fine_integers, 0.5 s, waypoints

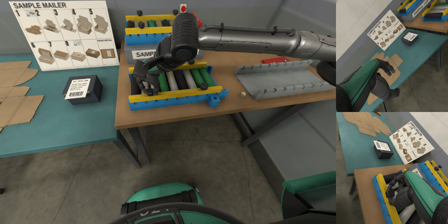R 460 -11 943, 0 0 -100, 76 65 0, 11, tips 5 28 124, 23 62 125, 7 45 70, -10 42 62, -22 41 56. L 274 559 1063, 1 0 -100, -98 19 -1, 46, tips 15 -16 124, 24 -78 126, 7 -77 125, -10 -40 66, -22 -39 59. Base. Head -10 45. Camera 152 -14 1243, 57 -12 -81, -17 -98 3
45954,-1135,94288,13212,28485,15,1093,474,2771,12416,2333,6230,12549,683,4496,6958,-984,4194,6192,-2172,4071,5616,27380,55929,106279,-19918,24230,-121,4607,1523,-1627,12428,2444,-7773,12582,650,-7696,12512,-970,-4003,6603,-2160,-3870,5930,0,0,0,-1742,7841

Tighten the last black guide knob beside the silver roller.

46012,-1189,94358,13258,28455,23,1339,-12,2725,12423,2974,6453,12563,682,4492,6963,-985,4194,6154,-2142,4072,5573,27367,55955,106222,-19838,24289,-117,4583,1539,-1693,12432,2441,-7778,12579,653,-7687,12514,-973,-4001,6591,-2130,-3875,5857,-26,24,-1,-1771,7838
